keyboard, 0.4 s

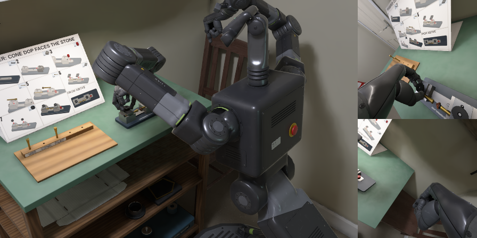R 144 557 1432, 0 100 0, -72 0 69, 0, tips 22 44 80, 18 48 125, 6 44 75, -10 40 66, -22 38 59. L -186 736 1191, 0 100 0, 99 0 17, 17, tips 15 -29 124, 24 -62 125, 6 -61 125, -10 -40 58, -21 -40 53. Camera 810, 1 55 83, 100 -2 0

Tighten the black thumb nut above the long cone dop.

R> a1 L> d1 e43 x15 ring 0 -1 -1 little -1 -2 -2
